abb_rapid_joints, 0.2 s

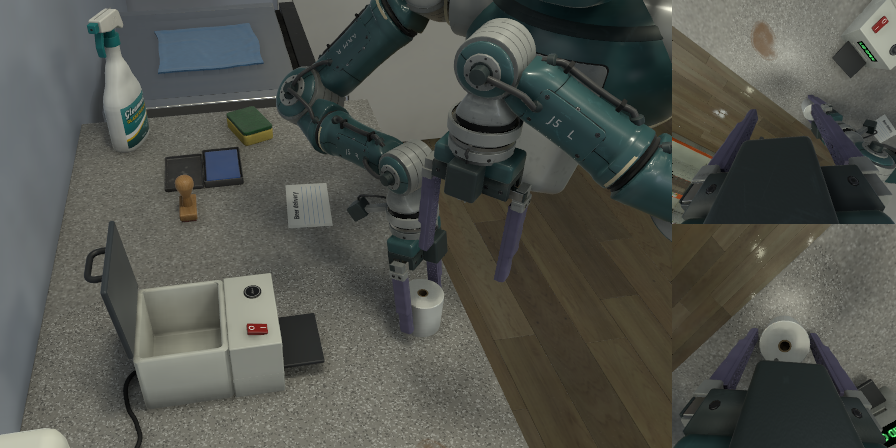R joints 28 41 -69 127 43 -87 -16, 199 -88 942, 0 18 -98, 100 0 0, 75. L joints 78 5 -65 97 80 -115 87, 295 -2 1156, 0 0 -100, 0 -100 0, 80. Torso joints 712. Camera 838 197 1647, -64 -44 -63, -56 83 0
T_ROB_R: MoveAbsJ [27.9,40.7,-68.6,126.8,43.2,-86.5,-16.1], vmax, fine, tool0;
T_ROB_R: g_MoveTo 74.8;
T_ROB_L: MoveAbsJ [78.3,5.4,-64.6,96.9,80.4,-115.1,86.7], vmax, fine, tool0;
T_ROB_L: g_MoveTo 80.0;
Set_torso [712.1];

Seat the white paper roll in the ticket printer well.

T_ROB_R: g_MoveTo 68.9;
